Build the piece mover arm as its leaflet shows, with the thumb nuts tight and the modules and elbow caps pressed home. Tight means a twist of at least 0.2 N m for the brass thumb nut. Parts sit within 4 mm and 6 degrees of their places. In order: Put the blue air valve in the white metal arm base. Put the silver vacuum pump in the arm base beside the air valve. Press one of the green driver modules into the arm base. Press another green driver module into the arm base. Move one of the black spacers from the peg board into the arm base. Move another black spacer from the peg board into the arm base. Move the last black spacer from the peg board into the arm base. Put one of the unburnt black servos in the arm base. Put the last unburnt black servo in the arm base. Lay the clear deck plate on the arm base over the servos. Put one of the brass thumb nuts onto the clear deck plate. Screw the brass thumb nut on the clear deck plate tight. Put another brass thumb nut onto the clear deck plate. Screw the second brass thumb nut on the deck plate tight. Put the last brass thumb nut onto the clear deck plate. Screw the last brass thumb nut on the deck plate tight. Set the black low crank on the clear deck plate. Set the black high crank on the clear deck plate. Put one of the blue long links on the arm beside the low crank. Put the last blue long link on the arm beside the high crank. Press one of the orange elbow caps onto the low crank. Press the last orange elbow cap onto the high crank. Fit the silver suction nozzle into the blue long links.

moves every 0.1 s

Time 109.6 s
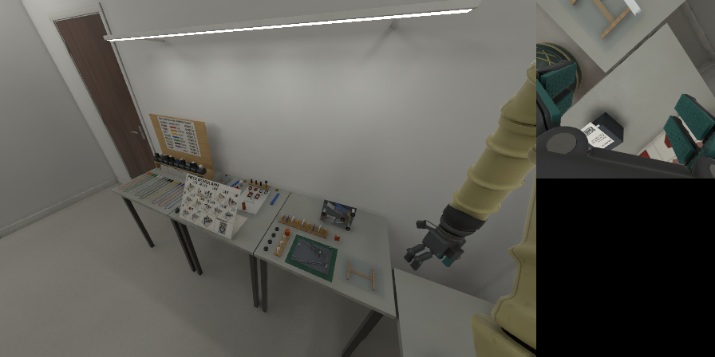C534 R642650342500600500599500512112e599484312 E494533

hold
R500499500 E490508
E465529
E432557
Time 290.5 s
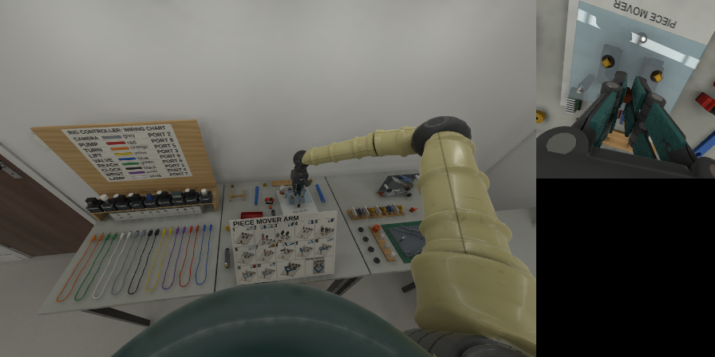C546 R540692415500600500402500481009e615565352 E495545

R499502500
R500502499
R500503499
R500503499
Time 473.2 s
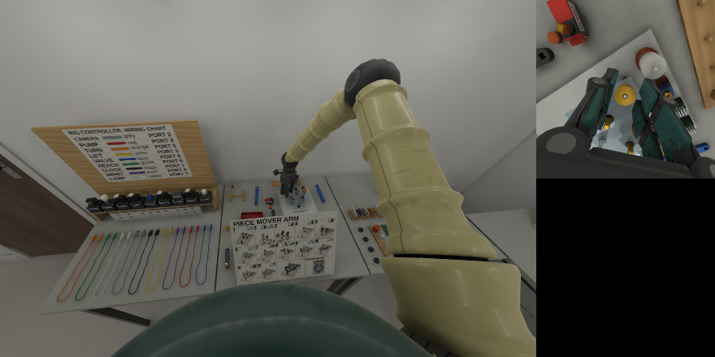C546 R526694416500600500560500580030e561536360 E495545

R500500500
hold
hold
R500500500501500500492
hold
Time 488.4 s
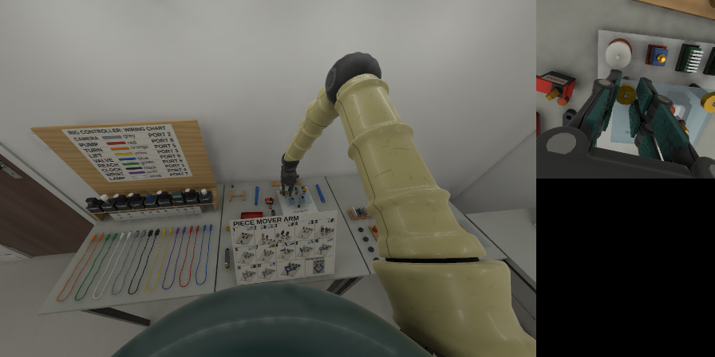C546 R526694416500600499600500501022e548533359 E495545

hold
hold
R500500500
hold
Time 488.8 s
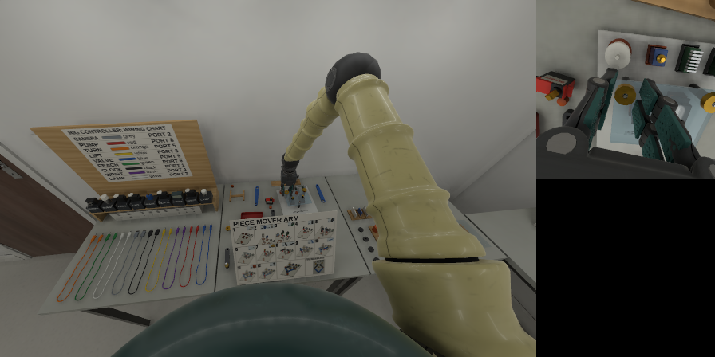C546 R526694416500600499600500501031e548533359 E495545

R500500500500497500500
R500500500500483500500
R500500500500469500500
R500500500501462500500
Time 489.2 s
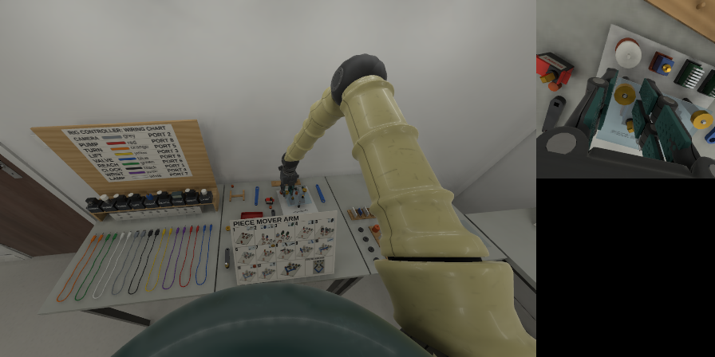C546 R526694416500600499594500533031e552533360 E495545

R499499500501460500500
R499499500500461500500
R500500499500464500500
R500501499500478500500
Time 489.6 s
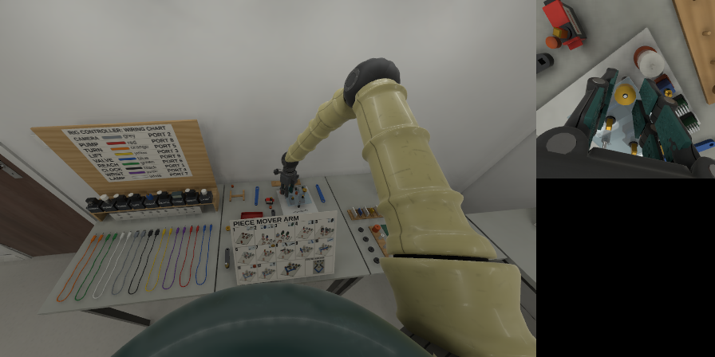C546 R526694416500600500562500578031e560535360 E495545

R500500500
hold
hold
R500500499500500500486
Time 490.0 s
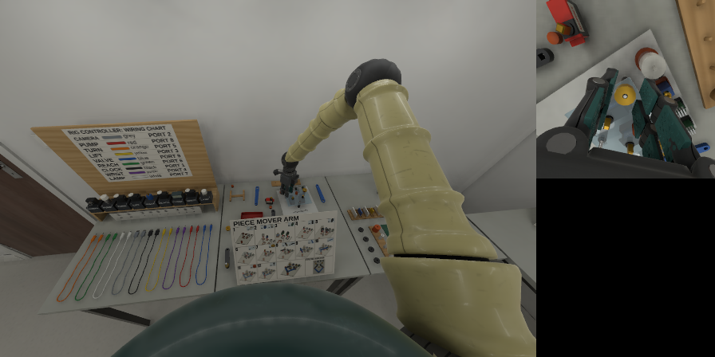C546 R526694416500600500561500580031e561536360 E495545

hold
R500500500
hold
hold
R500500500500500500492
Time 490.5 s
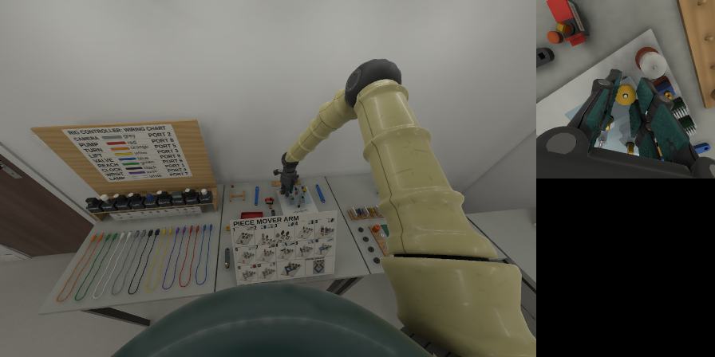C546 R526694416500600500560500580022e561536360 E495545

hold
hold
R500500500500517500500
R500500500500534500500
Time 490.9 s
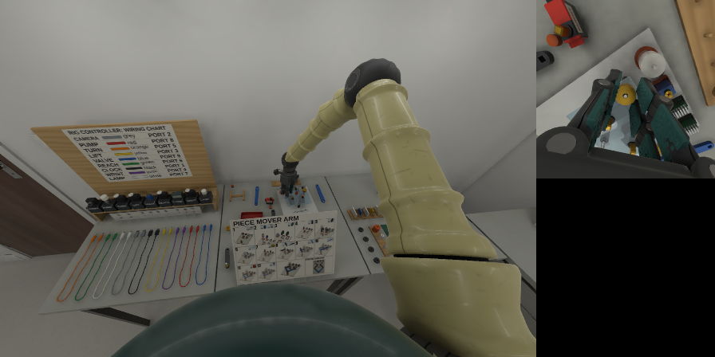C546 R526694416500600500568500573022e560535360 E495545

R500500500500539500500
R500500500500539499500e480496499
R500500500500539499500
R500499500500536500500
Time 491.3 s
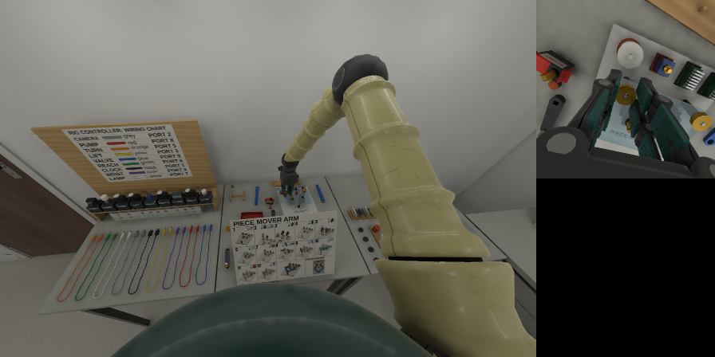C546 R526694416500600500598500521022e551533360 E495545

R500499500500523500500
hold
hold
R500499500500500499514
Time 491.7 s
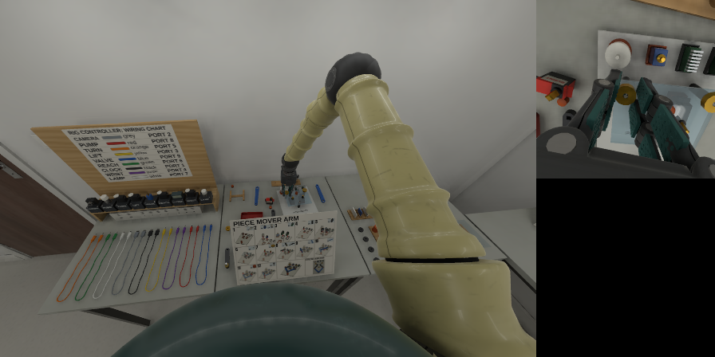C546 R526694416500600500600500501022e548533359 E495545

R500499500500500499509
hold
hold
R500500500500497500500
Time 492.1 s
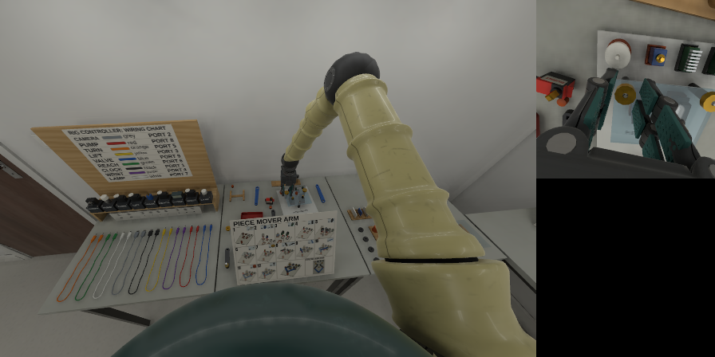C546 R526694416500600500600500501031e547533359 E495545

R499500500500483500500
R499500500500468500500
R501500500500462500500
R500499500500461500500
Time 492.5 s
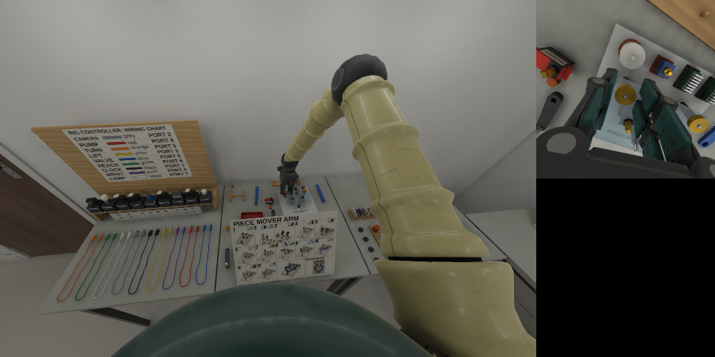C546 R526694416501600500594500533031e553534360 E495545

R500500499500461500500
R499500499500463500500
R500500499500477500500
hold
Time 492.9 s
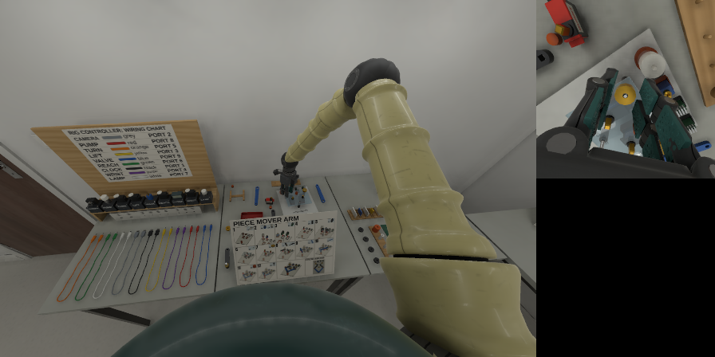C546 R526694416501600500561499579031e561535360 E495545

hold
R499500500500500500486
hold
hold
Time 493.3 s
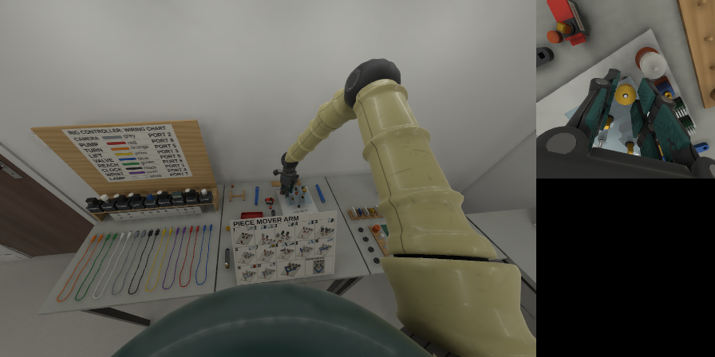C546 R526694416501600500560500580022e561536360 E495545

hold
hold
R500500500500501500492
hold
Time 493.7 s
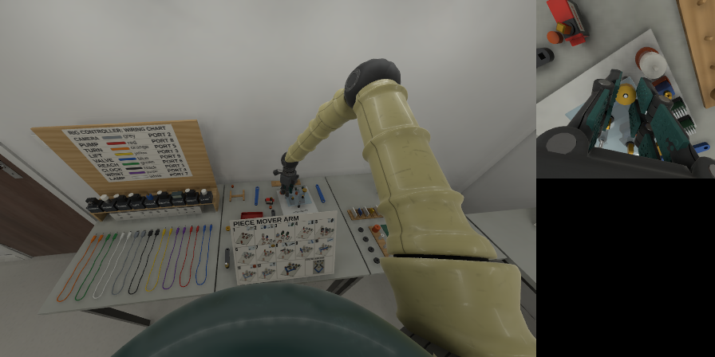C546 R526694416501600500561500579022e561536360 E495545

hold
R500500500500516500500
R500500500500533500500
R500500500500539500500
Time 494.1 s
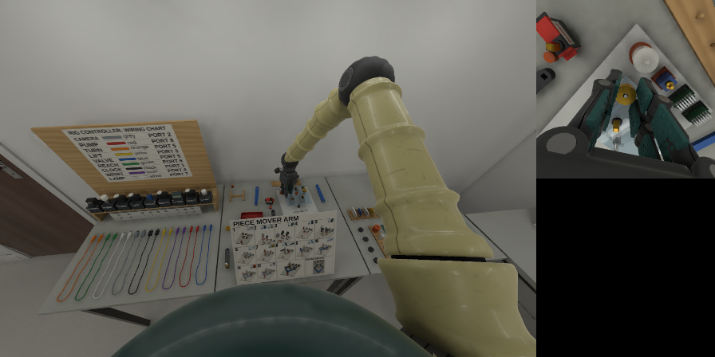C546 R526694416500600500578500562022e557535360 E495545

R500500500500540500504e482496499
R500500500500540500500
R500500500500536500500
R500499500500522500500
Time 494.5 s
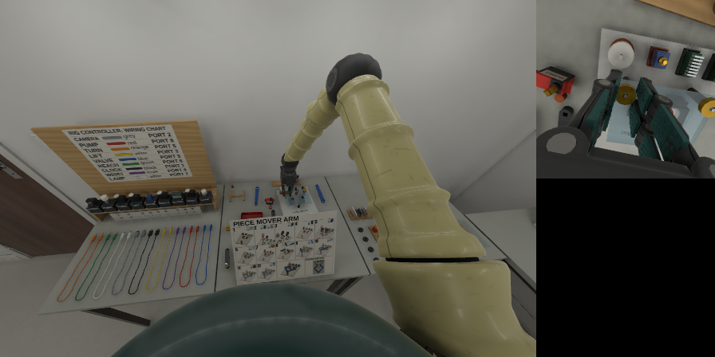C546 R526694416500600500600500508022e549533359 E495545

hold
hold
R500499500500500500514
R500499500500500500509
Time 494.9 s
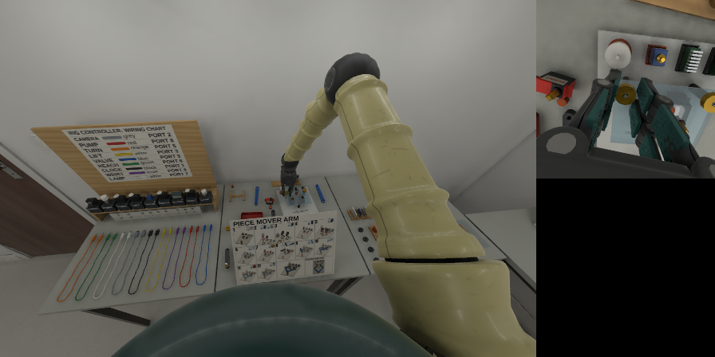C546 R526694416500600500600500501033e548533359 E495545

hold
hold
R499500500500497500500
R499500500500483500500
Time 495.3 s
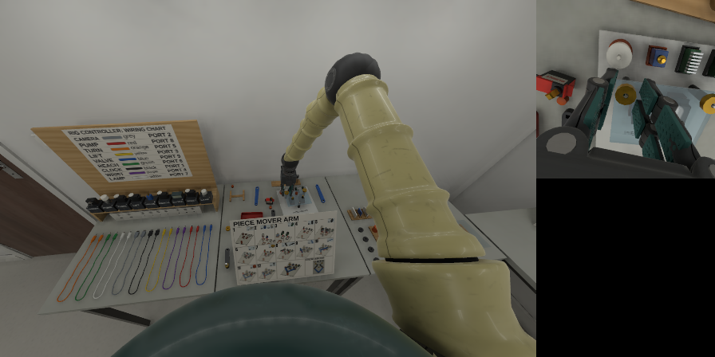C546 R526694416500600500600500507031e548533359 E495545

R500500500500468500500
R501500500500462500500
R500500500500461500500
R500500500500461500500
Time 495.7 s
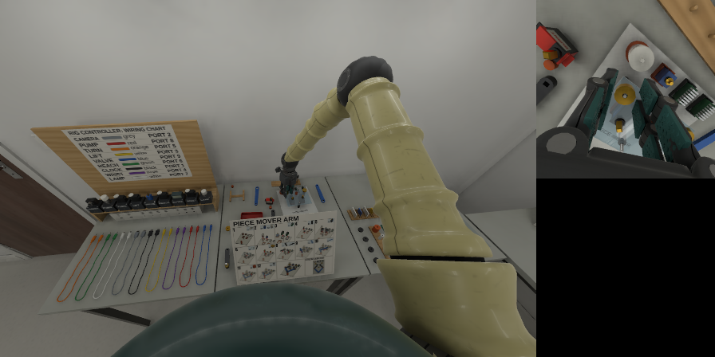C546 R526694416500600500580500560031e556534360 E495545

R500500500500464500500
R500500500500478500500
R500500500500493500500
hold
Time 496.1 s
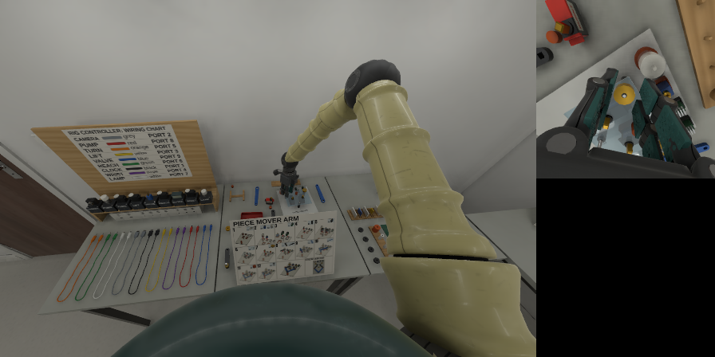C546 R526694416501600500560500580031e561536360 E495545

R499499499
R500499499500500500486
hold
R500500500
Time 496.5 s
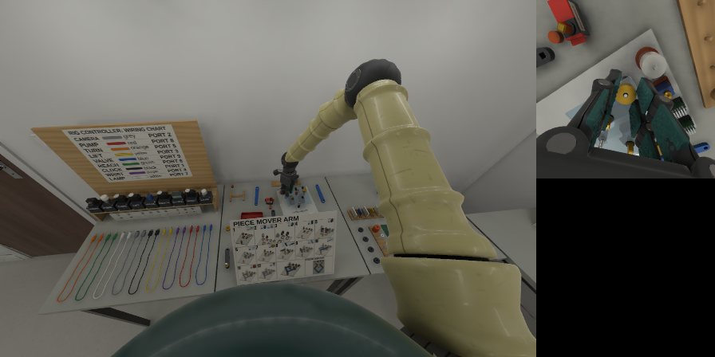C546 R526694416500600500560500580022e561536360 E495545

hold
hold
R500500501500500500492
hold
hold
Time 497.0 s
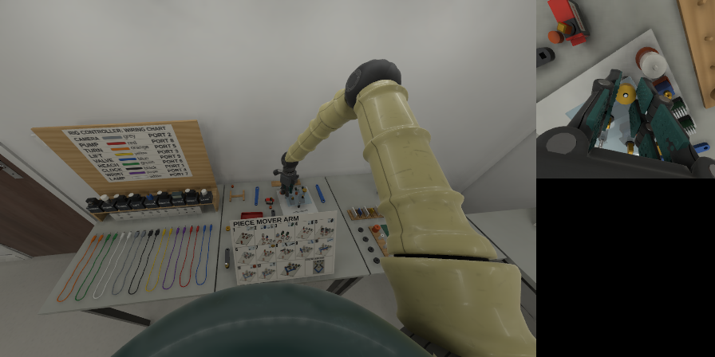C546 R526694416500600499560500580022e561536360 E495545

R500500500501517500500e494498500
R500500500500534500500
R500500500500539500500
R500500500500540499500
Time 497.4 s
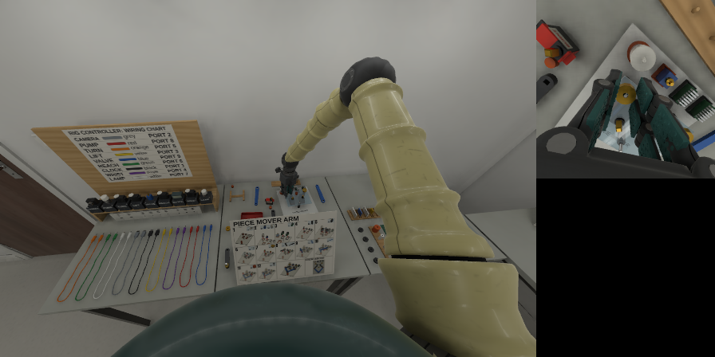C546 R526694416500600500587500550022e557535360 E495545

R500500500500540499500
R500501500500536500500
R500500500500522500500
hold
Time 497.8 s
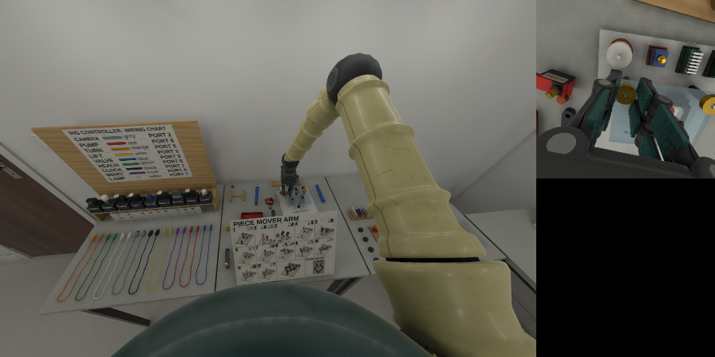C546 R526694416499600499600501502022e549533359 E495545

hold
R500500500500500499514
R500500500500500499509
hold
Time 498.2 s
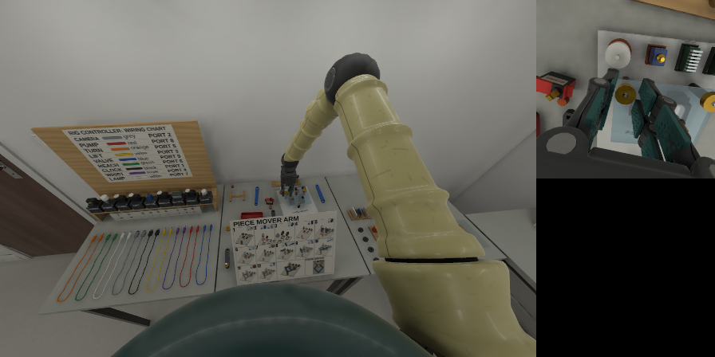C546 R526694416500600499600500501038e548533359 E495545

hold
R500500500500497500500
R499500500500483500500
R499500500500468500500
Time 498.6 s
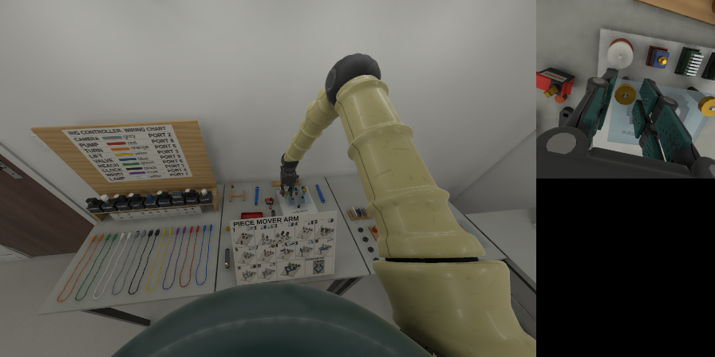C546 R526695416500600499599500512031e549533359 E495545

R500500500500462500500
R500500500500461501500
R500500499500461500500
R500500499500464500500
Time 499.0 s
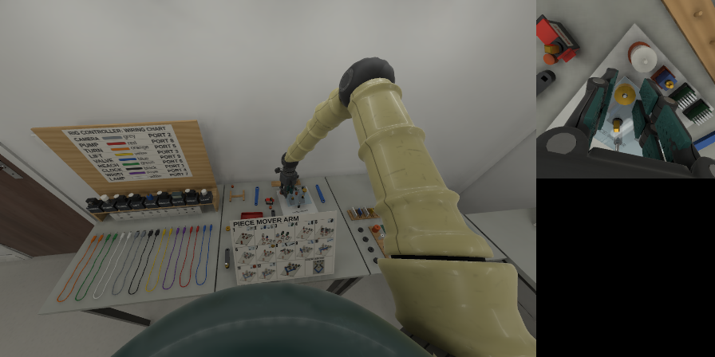C546 R526695416501600500575500566031e558535360 E495545

R499500500500478500500
hold
R499500500500499500500
R499499500500500500486
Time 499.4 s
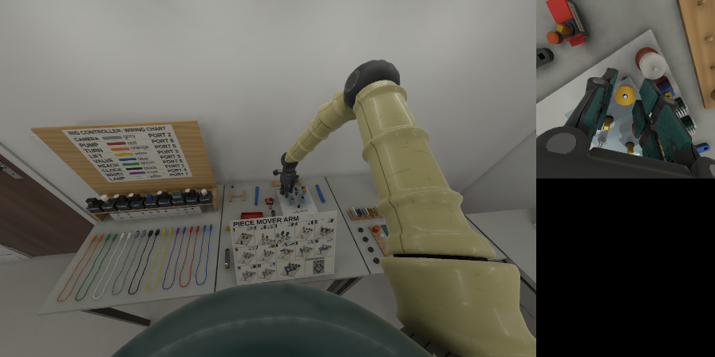C546 R526695416501600500560500580031e561536360 E495545

hold
hold
R500500500
hold
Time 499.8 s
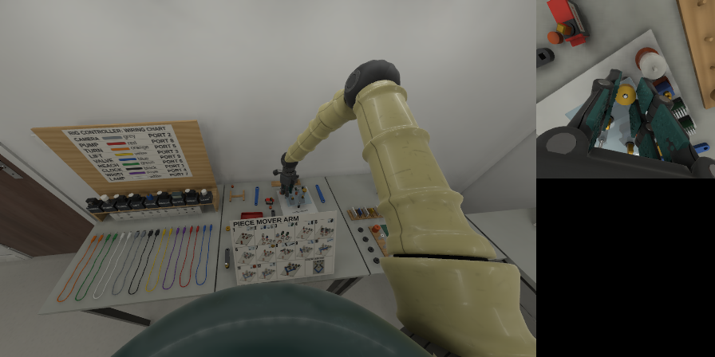C546 R526695416501600500560500580022e561536361 E495545

R500500500500500500492
hold
hold
R500500500500517500500e495498499
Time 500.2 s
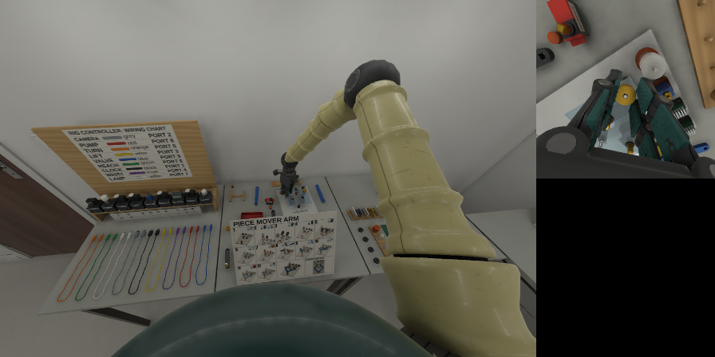C546 R526694416501600499563500578022e561536361 E495545

R500500500500534500500
R500500500500539500500
R500500500500540500500
R500500499500540500500
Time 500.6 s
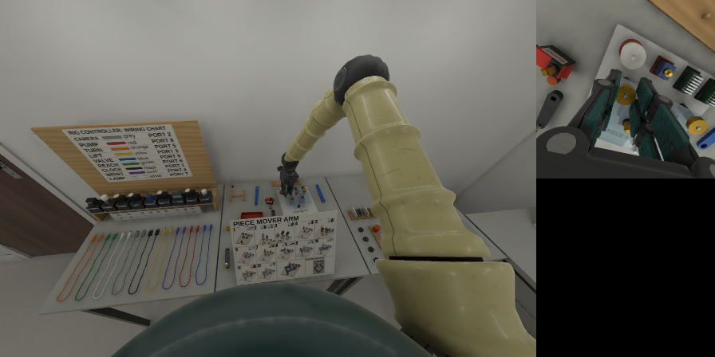C546 R526694416500600499594500535022e554534360 E495545

R500500499500536500500
R500500499500522499500
R500500499500507499500
hold
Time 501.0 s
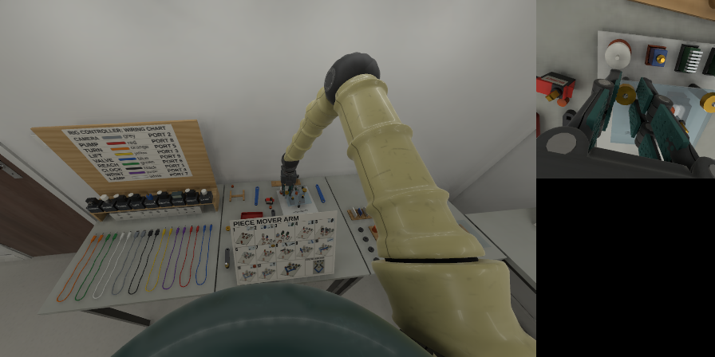C546 R526694416500600500600500501022e548533359 E495545

hold
R500500499500500500514
R500500499500500500509
hold
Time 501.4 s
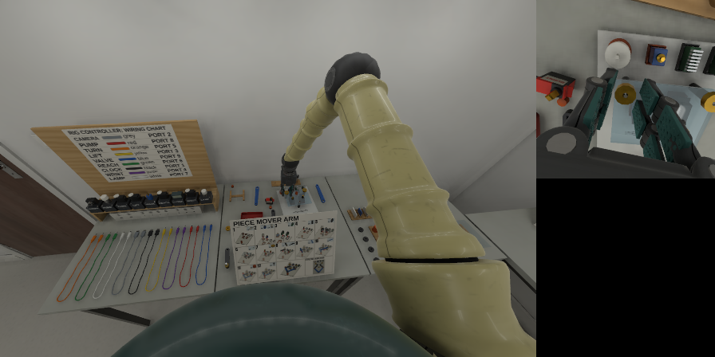C546 R526694416500600500600500501031e548533359 E495545

hold
R499500501500490500500
R499500500500474500500
R500499500500464500500
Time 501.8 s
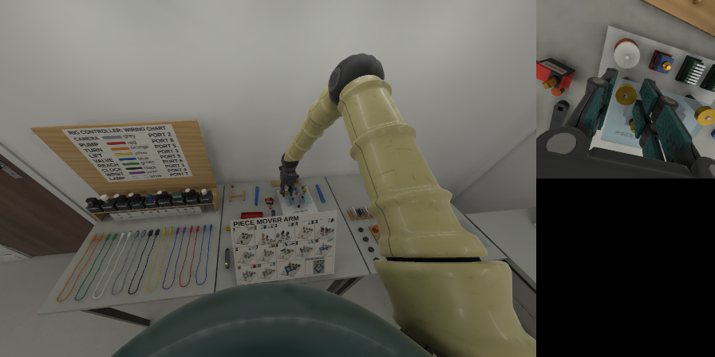C546 R526694416500600499596500527031e550533359 E495545

R501499500500461500500e523504502
R500500500500461500500
R499500500500461500500
R500500500500470500500
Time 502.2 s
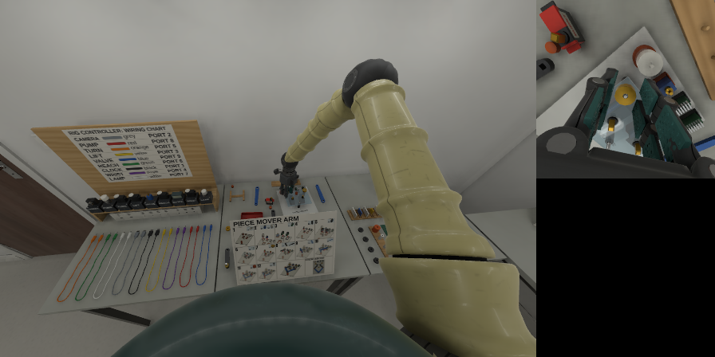C546 R526695416500600500570500572031e560536360 E495545

R501500500500486500500
hold
hold
R499499500500501500486
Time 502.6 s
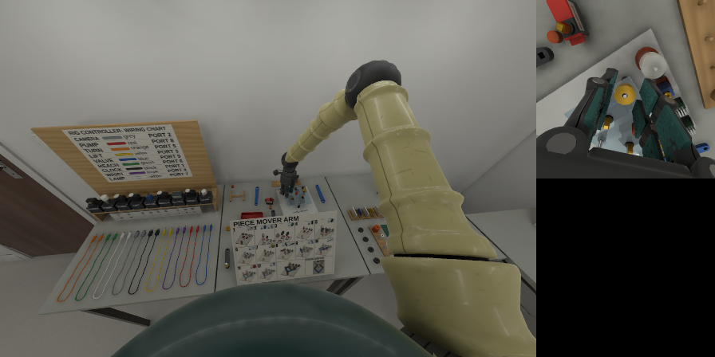C546 R526695416500600500560500580031e562536361 E495545

hold
hold
hold
hold
R500500500501500500492
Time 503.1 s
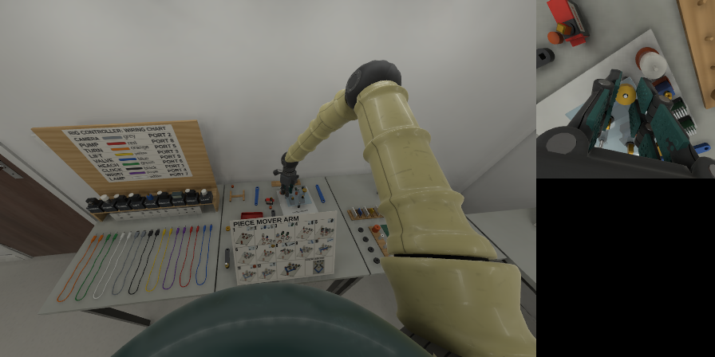C546 R526695416500600499561500579022e562536361 E495545

hold
hold
R500500500500517500504
R500500500500533500500e484496499
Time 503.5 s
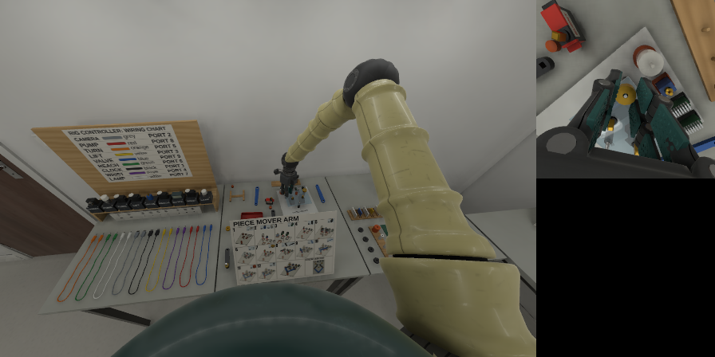C546 R526695416500600500568500573022e560536360 E495545

R500500500500539499500
R500500500500540499500
R500500500500540500500
R500500500500536500500
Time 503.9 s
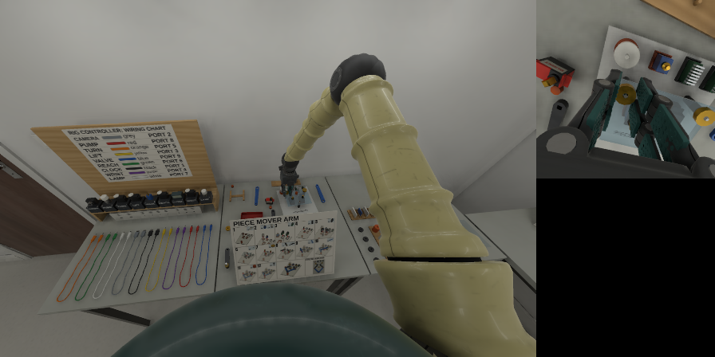C546 R526694416500600500599500514022e551533360 E495545

R500500500500522499500
R500500500500508499500
hold
hold
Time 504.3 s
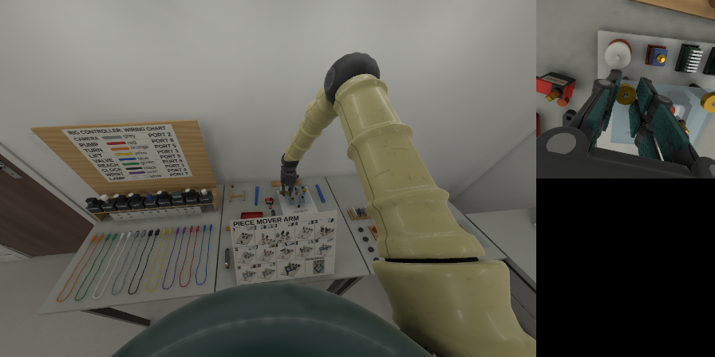C546 R526694416500600500600500501022e548533359 E495545

R500500500500499500514
R500500500500499500509
hold
hold
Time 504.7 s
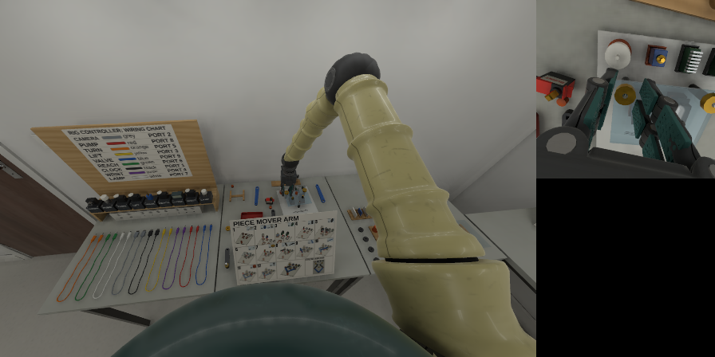C546 R526694416500600500600500502031e548533359 E495545

hold
hold
R500499500500491500500
R500499500500475500500
R500500499500465500500
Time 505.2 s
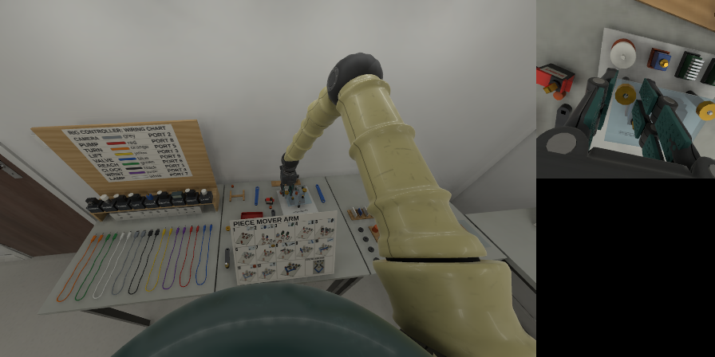C546 R526694416500600499599500513031e550533359 E495545

R500500499500461500500e524505502
R500500500500461500500
R500500500500461500500
R499500500500470500500
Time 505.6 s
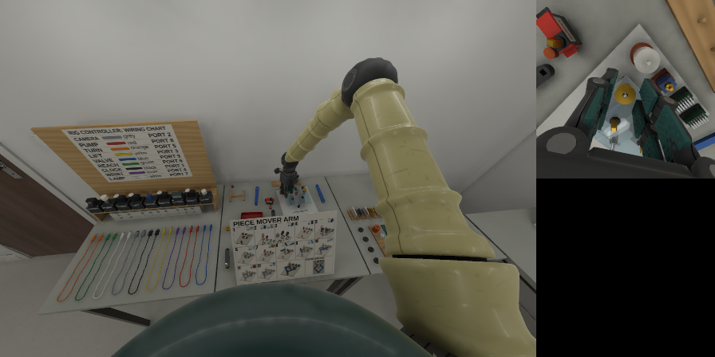C546 R526694416501600500570500572031e560536360 E495545

R500500500500486500500
hold
hold
R499499500500500500486
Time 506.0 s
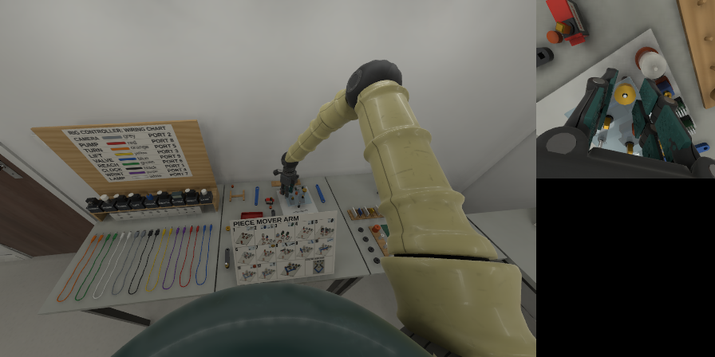C546 R526694416501600500560500580031e562536360 E495545

hold
hold
R500500500
hold
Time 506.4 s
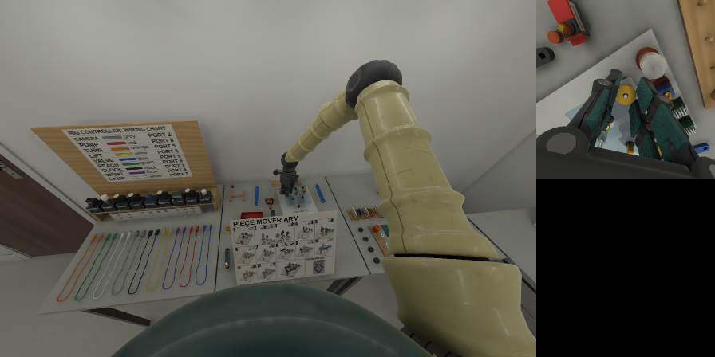C546 R526694416501600500560500580022e562536361 E495545

R500500500500501500492
hold
hold
R500500500500516500500
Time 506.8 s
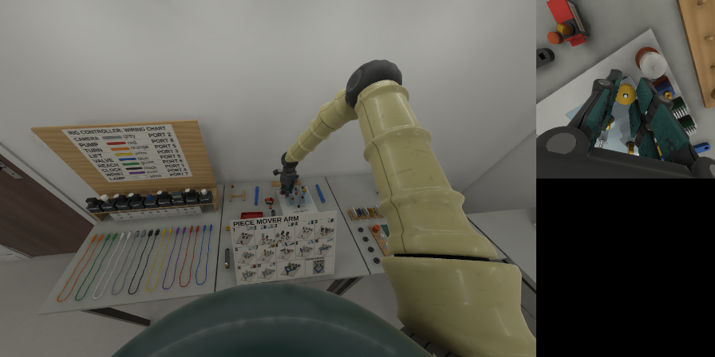C546 R526694416500600499563500577022e562536360 E495545

R500500500500533500500
R500500500500539500500
R500500500500540500500
R500500500500540499500
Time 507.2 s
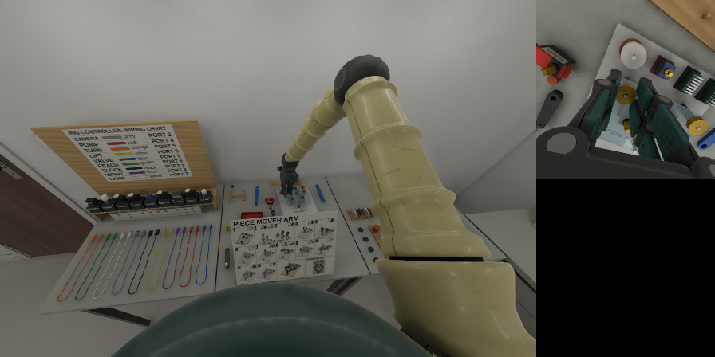C546 R526694416500600499593501536022e554534360 E495545

R500500500500536499500e481496498
R500500500500522499500
R500500500500508499500
hold
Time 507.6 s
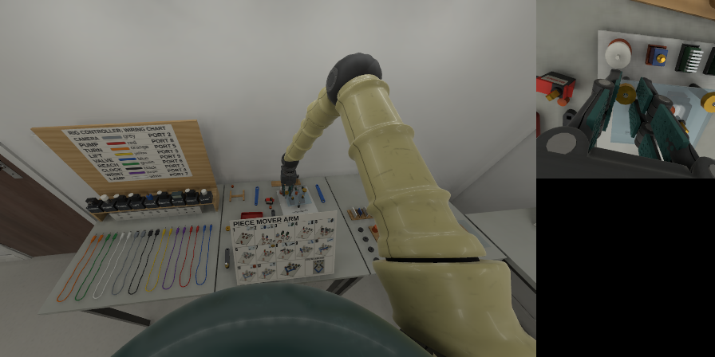C546 R526694416500600499600500501022e549533359 E495545

hold
R500500500500500500514
R500500500500500500509
hold
hold
